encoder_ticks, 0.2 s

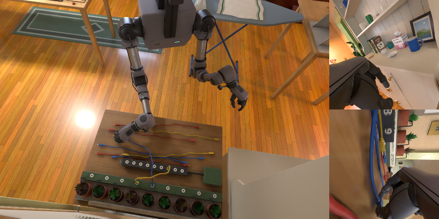R joints 12 -5 75 -74 -77 30, 480 -394 15, -34 -73 -59, 83 -53 18, 6, tips 15 32 124, 22 61 125, 5 44 74, -11 40 66, -27 38 59. L joints 11 0 127 -24 -87 30, 496 341 179, 32 6 -94, -75 -60 -29, 10, tips 15 -28 124, 22 -64 125, 5 -43 74, -11 -40 66, -27 -38 59. Torso joints 458. Base. Camera 955 -227 1158, -47 13 -87, 20 98 3
2188,1987,2899,1209,1171,2394,6,15,32,124,22,61,125,5,44,74,-11,40,66,-27,38,59,2170,2044,3488,1771,1060,2392,10,15,-28,124,22,-64,125,5,-43,74,-11,-40,66,-27,-38,59,458,0,0,2048

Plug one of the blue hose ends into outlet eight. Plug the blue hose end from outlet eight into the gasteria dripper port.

2188,1988,2900,1210,1170,2392,1,15,34,124,22,58,125,5,44,74,-12,40,66,-27,38,59,2170,2043,3488,1771,1060,2392,11,15,-28,124,22,-64,125,5,-43,74,-12,-40,66,-27,-38,59,458,0,0,2048
